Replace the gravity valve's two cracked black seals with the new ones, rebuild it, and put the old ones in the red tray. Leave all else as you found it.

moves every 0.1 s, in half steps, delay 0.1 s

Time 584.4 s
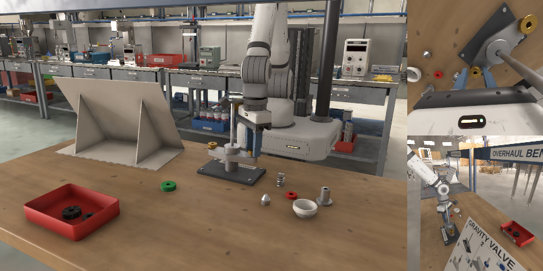C519 R535592470500600502468498595035e555463528

hold
R500500500500500500465
hold
hold
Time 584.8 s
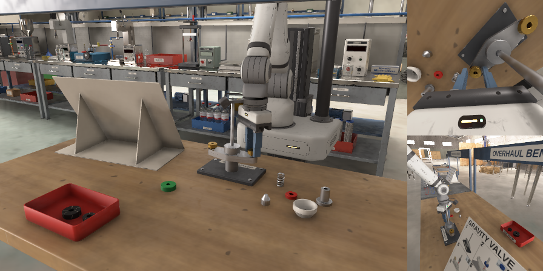C519 R535592470500600502467498594031e555463528

hold
hold
hold
R499498498500520500500
R500500500500542500500
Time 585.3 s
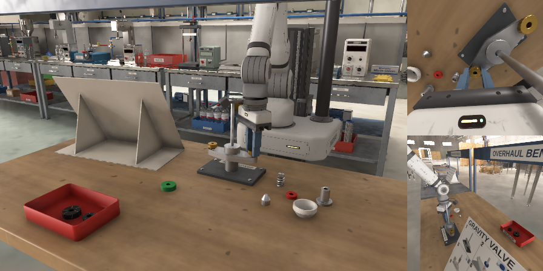C519 R535592470500600502467498594027e555463528

R500500500500568500500
R500500500500586500500
R500500500500594500500
R499500498500596500500
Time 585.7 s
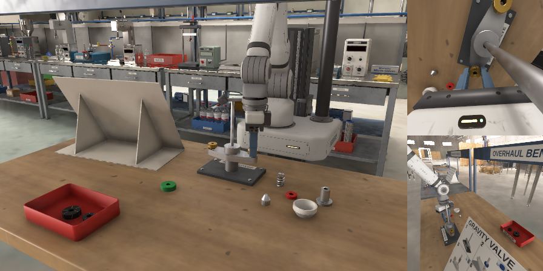C519 R535592469501600502519498598027e555463528

R500500500500596500500
R500500500500596500500
R500500500500596500500
R500500500500594500500
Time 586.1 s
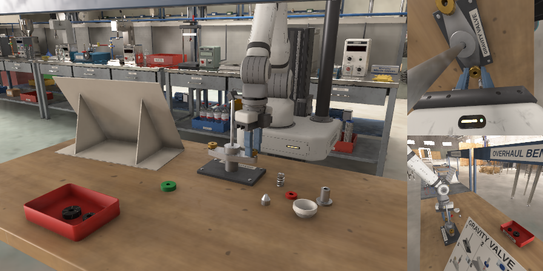C519 R535592469502600501578498563027e555463528

R500500500500578500500
R500500500500556500500
R500500500500530500500
hold
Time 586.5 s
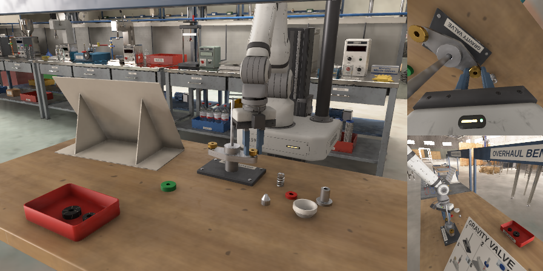C519 R534592469502600500598498518027e555463528

R500500500500502500500
hold
hold
R500500500500500500515
R500500500500500500508
